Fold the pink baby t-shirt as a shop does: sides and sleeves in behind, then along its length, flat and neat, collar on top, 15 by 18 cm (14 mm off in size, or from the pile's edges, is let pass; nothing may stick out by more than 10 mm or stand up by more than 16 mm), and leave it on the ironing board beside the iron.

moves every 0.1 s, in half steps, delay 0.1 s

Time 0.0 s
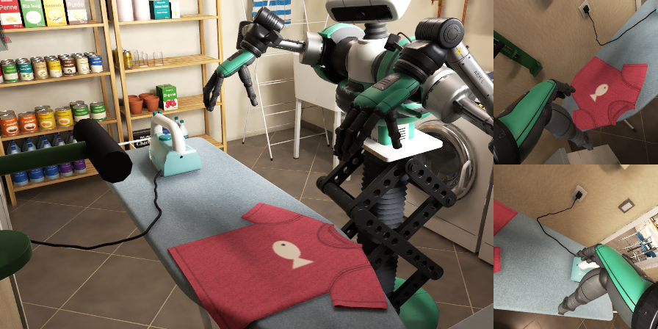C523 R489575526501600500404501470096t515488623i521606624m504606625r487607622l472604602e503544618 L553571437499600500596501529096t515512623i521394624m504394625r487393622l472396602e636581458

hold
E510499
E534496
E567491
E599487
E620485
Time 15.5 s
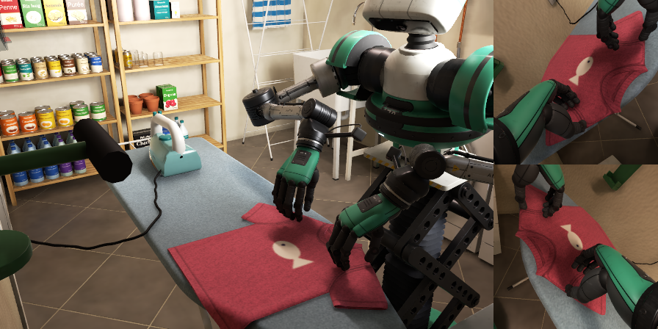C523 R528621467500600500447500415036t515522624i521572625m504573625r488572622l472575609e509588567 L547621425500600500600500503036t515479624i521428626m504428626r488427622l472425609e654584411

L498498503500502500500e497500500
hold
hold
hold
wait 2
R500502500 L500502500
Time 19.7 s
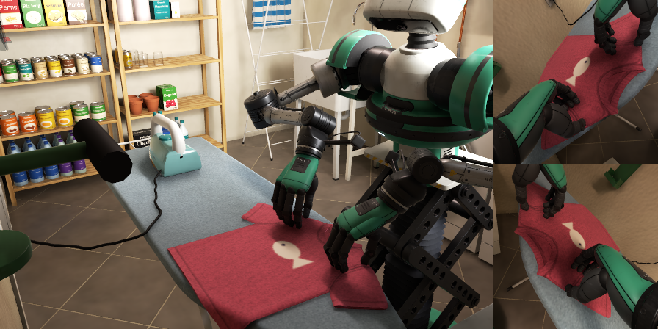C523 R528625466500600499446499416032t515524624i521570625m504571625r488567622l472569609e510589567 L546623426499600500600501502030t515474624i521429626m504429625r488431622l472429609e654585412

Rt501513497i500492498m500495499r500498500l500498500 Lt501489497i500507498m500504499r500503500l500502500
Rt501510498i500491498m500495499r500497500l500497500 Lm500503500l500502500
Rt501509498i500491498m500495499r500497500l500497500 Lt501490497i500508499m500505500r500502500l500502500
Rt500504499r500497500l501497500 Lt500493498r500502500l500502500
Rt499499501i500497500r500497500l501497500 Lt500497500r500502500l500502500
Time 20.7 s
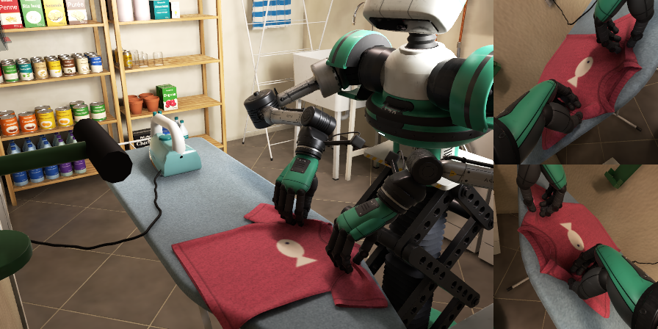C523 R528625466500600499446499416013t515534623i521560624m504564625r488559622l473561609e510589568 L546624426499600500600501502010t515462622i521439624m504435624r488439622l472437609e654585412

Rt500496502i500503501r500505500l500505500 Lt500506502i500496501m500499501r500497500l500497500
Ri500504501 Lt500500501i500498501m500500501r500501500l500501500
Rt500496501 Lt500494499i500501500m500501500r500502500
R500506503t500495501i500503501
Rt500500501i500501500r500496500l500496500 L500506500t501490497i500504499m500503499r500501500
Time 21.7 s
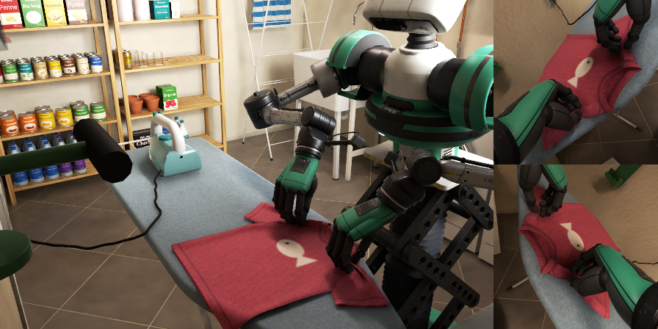C523 R528625466500600500446500416004t516542622i521560625m504562625r488558622l472560609e510589567 L546624426499600500600501502002t516456622i521440624m504438624r488441622l472439609e654585412

Rt501513494i499490497m500495498r500499500l500499500 Lt502486494i499510497m500505499
Rt502514494i500489497m500494498 Lt502484492i499511496m500506498r500501500l500501500
R499506502t503521489i500485494m501492497r500499500l500499500 Lt503480489i499515494m500506497r500502500l500502500
Rt503521489i499484494r500499500l500499500 L503506500t503483491
Rt503524487i499483493m500492497r500498500l500499500 Lt503485491i499515494m501505498
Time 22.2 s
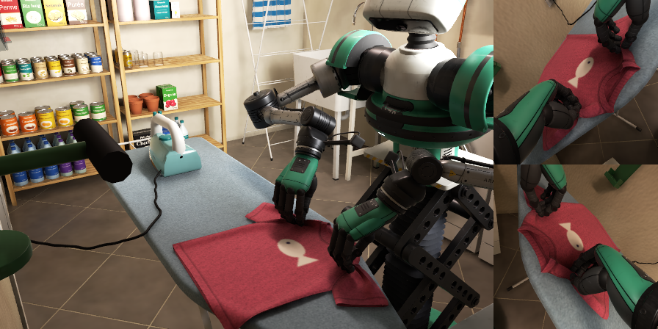C523 R528625466500600499446499416000t516545621i521559625m504559624r488557622l472558609e510589567 L546624426499600500600501502000t516447618i521442624m504443623r488443622l472441609e654585412

R502506501m500492497l500499500 Lt503484491i499516494m501506498r500501500l500501500
Rt503524487i499482493l500499500 Ll500501500
Ri498481493m501492497r500499500l500498500 Lr500501500
Rt503525486 Lt504484491i500517493m500505498r500501500l500501500
Rm500491496
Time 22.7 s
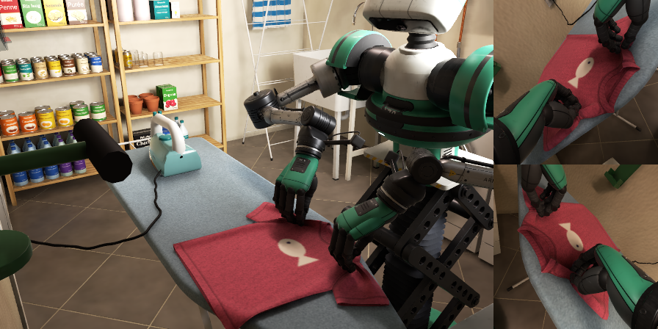C523 R528625466500600499446499416000t516546621i520560625m504558624r488555622l472556609e510589567 L546624426499600500600501502000t515446617i520441624m504444623r488444622l472442609e654585412

R499506502i500480492r500499500 Li500518493r500501500l500501500
Ll500501500
R500500500500500500500t504526486 L500500500500500500500t500512507i500502501m500500503r500504500l500505500
Rl500499500 Lt500511507i499503501r500505500l500505500
Rm501492497r500499500 Lt500509505i499504500m500502501r500505500l500506500
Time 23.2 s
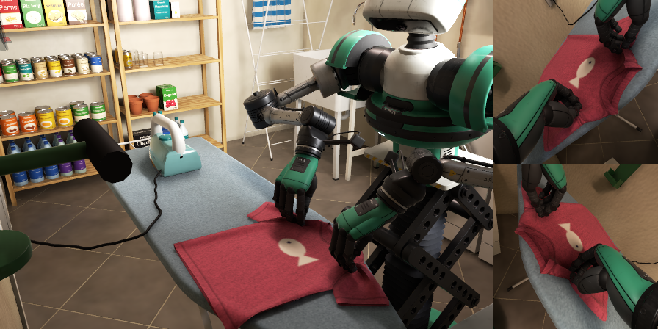C523 R528625466500600499446499416000t517547621i524559626m504556624r488553622l472556609e510589568 L546623426499600500600501502000t515449621i522442626m504445625r488447622l472446609e654585412

Lt500502502i500507499m500505500r500505500
Ri496479491 Li500507499m500505500
Rt503525485m500491496l501499500 Li500507499m500505500
Lr500499500
L503500500t500509499i500495500m500493500r500490500l500491500
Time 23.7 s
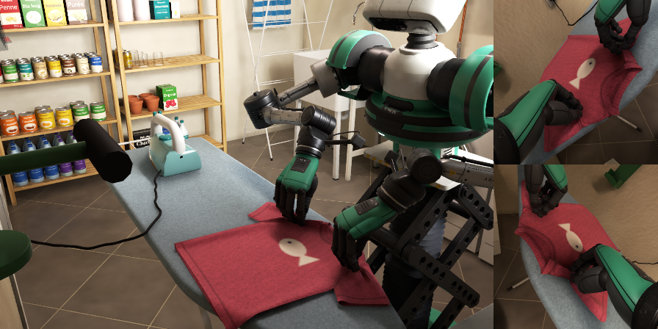C523 R528625466500600499447499416000t515547621i521560626m503556625r488553622l472554609e510589567 L546623426499600500600501502000t515456625i522446626m504449626r488453622l472451609e654585412

Rr500499500 L503494500500500497500t500510499i500493500m500494499r500491500l500492500
L500490500t500509499i499496499m500494499
L499490502501500498500i499497499m500496500r500496500l500496500
L500494500t500504500i499497499m500495500r500494500l500493500
Lt500507501i500492500m500491500r500491500l500491500
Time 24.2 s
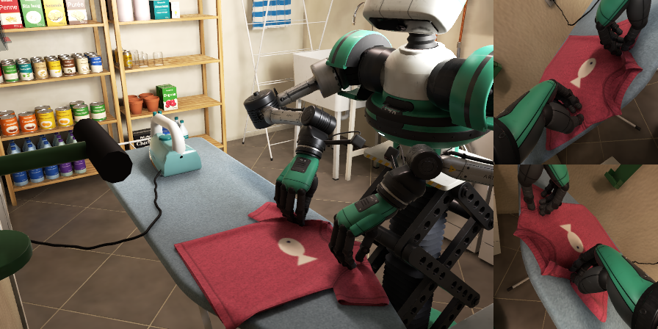C523 R528625466500600499447499415000t515547621i521560626m503556624r488552622l473554609e510589567 L546622426500600500600500502010t515466624i521441625m504441625r488442622l472441609e653585412

L500498500m500493500r500492500l500492500
Ll500494500
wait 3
Lt500499500i500501500m500501500r500501500l500501500
L502500501t500505500i500496500m500495500r500495500l501496500
Li500495500
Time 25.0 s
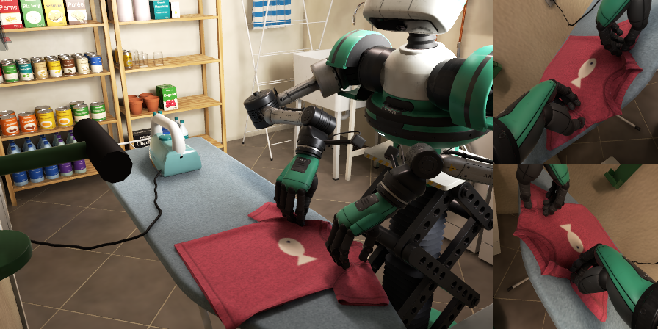C523 R528625466500600499446499416000t515547621i521560626m503556624r488552622l473554609e510589567 L546621426500600500600500502024t515472625i521434625m504434625r488434622l472431609e653585411

Ll500496500
hold
hold
Lt501499500i500501500m500501500r500501500l500501500
Lt501504500i500497500m500497500r500496500l500496500
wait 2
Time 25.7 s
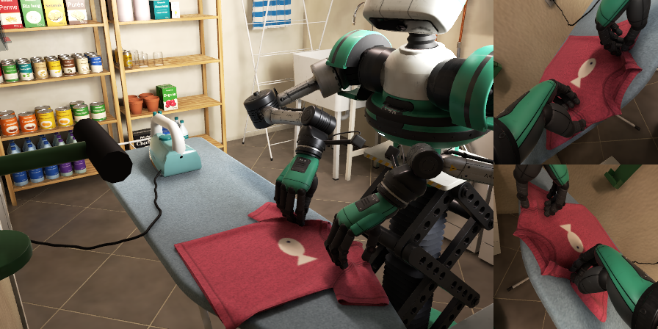C523 R528625466500600499447499416000t515547621i521560626m503556624r488552622l473554609e510589567 L546621426500600500600500502034t515477625i521429625m504429625r488428622l472426610e653584411

hold
Li500499500
Lt500499500i500501500m500501500r500501500l500501500
Lt500502500i500498500m500498500r500499500l500498500
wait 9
L502500501
hold
hold
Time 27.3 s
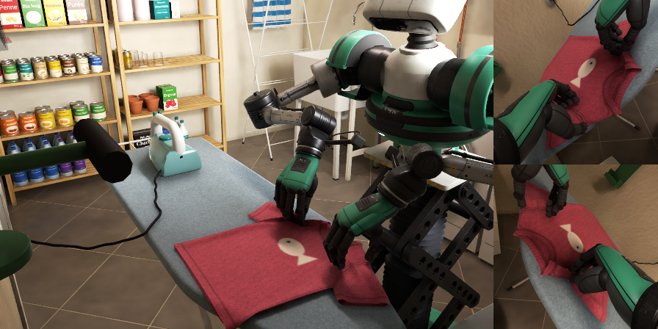C523 R528625466500600499447499416000t515547621i521560626m503556624r488552622l473554609e510589567 L547621426500600500600500502044t515483625i521424626m504424625r488424622l472421610e653584411

hold
L499502502
L499504502
L500504500
L500506500
L500506500
L500506500
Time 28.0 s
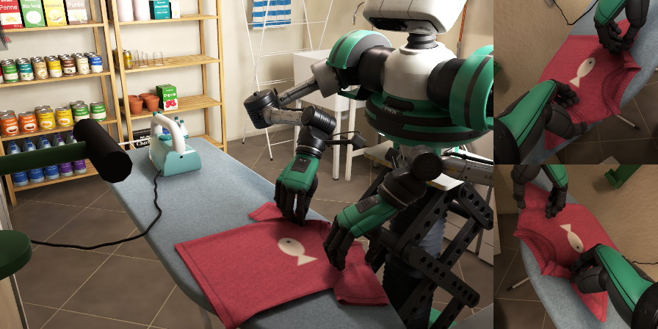C523 R528625466500600499447499416000t515547621i521560626m503556624r488552622l473554609e510589567 L547622426500600500600500502044t515483625i521424626m504424625r488424622l472421610e654585412

L500506500
L500506500
L500506500
L500506500
hold
Lm501499500
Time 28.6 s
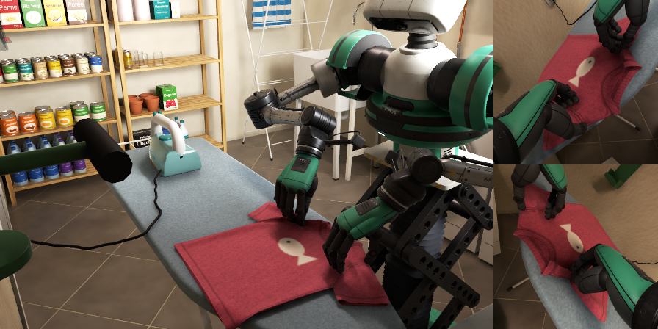C523 R528625466500600499446499416000t515547621i521560626m503556624r488552622l473554609e510589567 L546623426499600500600501502043t515483625i521425625m504424625r488424622l472421610e654585412

Li500499500
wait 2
Lt500498499r500502500l500502500
L502506501t500494499i500502500m499500500r500505500l500506500
Lt500490499i500504500m500502500r500505500
Lt501488498i500506499
Lt501488498i500508499m500504500r500502500l500502500
L503508500t501491498i500508499m500504500r500503500l500503500
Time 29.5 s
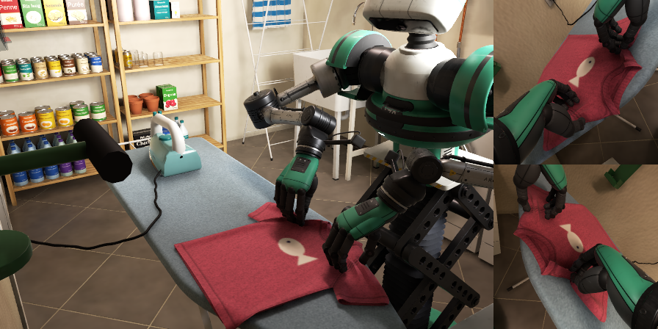C523 R528625466500600499446499416000t515547621i521560626m503556624r488552622l473554609e510589567 L546624426499600500600501502030t516471623i521427625m504426625r488429622l472427610e654585412

Lm500505500r500503500l500503500
L503506500t500498500i500504500r500504500l501504500
Lt499500501m500504500
Lt499501501r500503500l500503500
L504508501t500499500i500505499m500503500r500503500l500503500
Lt500499500m500503500
Lt500497499i500506499m500503500
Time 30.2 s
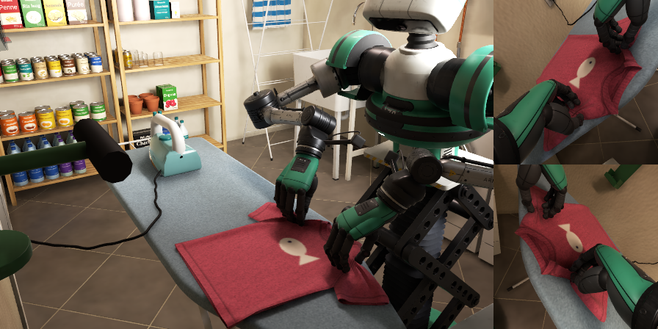C523 R528625466500600499446499416000t515547621i521560626m503556624r488552622l473554609e510589567 L546624426499600500600501502019t516465623i521432625m504431625r488435622l472433610e654585412

Lt500493498i499507499m500504499r500501500l500501500
Lt501490496i499508498m500505499r500501500l500501500
L503506500t501488496i499509498m500506499r500502500l500502500
L503506500t501489496i500509498m500506499
Lt501491496i500508498r500502500l500502500
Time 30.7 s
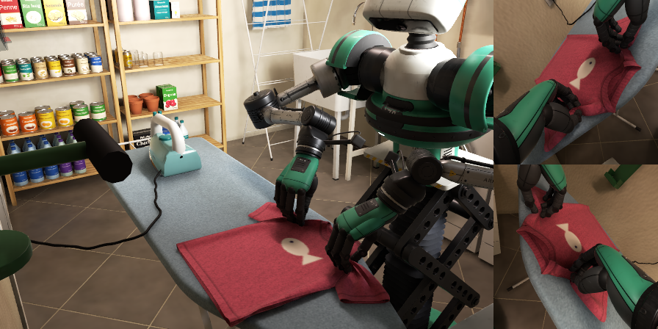C523 R528625466500600499447499416000t515547621i521560626m503556624r488552622l473554609e510589567 L546624426499600500600501502003t517456619i520440623m504436624r488437622l472435610e654585412

Lt501492497m500504500r500502500l500502500
L502508501t500495498i500507498m500502500r500503500l500503500
hold
Lt500495499m500502500r500502500l500502500
Lt501491497i500508498m500503499
Lt501487495i500511497m500504499
L504506501t502483492i499513496m500505498r500501500l500501500
